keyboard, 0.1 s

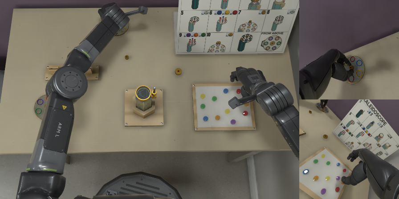R 304 975 350, 1 100 0, -19 0 98, 62, tips 15 8 124, 24 85 125, 6 85 125, -10 40 66, -21 39 60. L -127 1074 662, -1 100 0, 32 0 -95, 3, tips 15 -35 123, 16 -61 124, 6 -44 64, -10 -42 57, -21 -40 52. Base. Camera 1091, 1 95 31, 100 -1 0

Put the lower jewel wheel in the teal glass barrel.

L> r1 x3
